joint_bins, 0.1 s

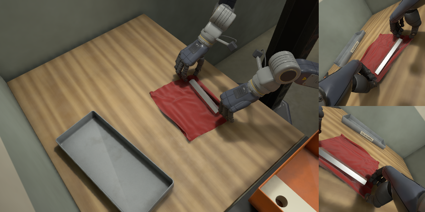R joints 12 14 -46 110 -17 -89 39, 460 -77 844, 6 -1 -100, 99 -13 7, 34, tips 15 22 124, 21 71 126, 4 72 126, -13 72 121, -27 74 110. L joints 56 44 -80 107 41 -73 9, 477 138 857, -1 1 -100, -87 50 1, 0, tips 16 -40 125, 22 -52 126, 5 -50 126, -13 -47 122, -28 -48 110. Torso joints 554. Base. Camera 927 405 1574, -32 -49 -81, -80 60 -5

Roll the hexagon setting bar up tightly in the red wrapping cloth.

128 127 128 127 127 130 128 91 128 128 128 128 128 128 128 128 128 128 128 128 128 128 128 128 128 128 128 128 128 128 0 128 128 128 128 128 128 128 128 128 128 128 128 128 128 128 128 128 128 128
